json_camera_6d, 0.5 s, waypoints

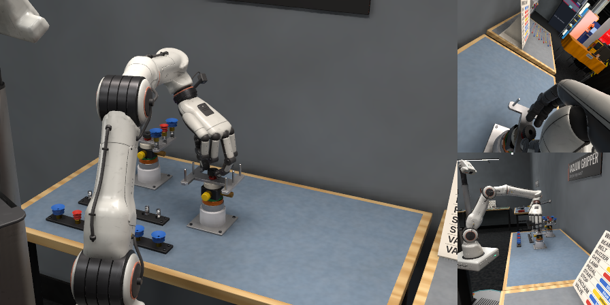R -41 38 1741, -2 92 40, 78 26 -57, 33, tips 22 39 176, 34 94 178, 9 94 178, -14 56 91, -30 56 83. Camera 917, 1 -91 -41
{"arm": {"position": [-0.041, 0.038, 1.741], "rotation": [0.623, -0.303, 0.721, 0.782, 0.263, -0.565], "gripper": 0.033, "thumb": [0.022, 0.039, 0.176], "index": [0.034, 0.094, 0.178], "middle": [0.009, 0.094, 0.178], "ring": [-0.014, 0.056, 0.091], "little": [-0.030, 0.056, 0.083]}}

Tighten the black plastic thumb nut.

{"arm": {"position": [-0.040, 0.036, 1.740], "rotation": [-0.288, -0.393, 0.873, 0.957, -0.103, 0.270], "gripper": 0.033, "thumb": [0.022, 0.039, 0.176], "index": [0.034, 0.093, 0.178], "middle": [0.009, 0.094, 0.178], "ring": [-0.014, 0.057, 0.093], "little": [-0.030, 0.055, 0.084]}}
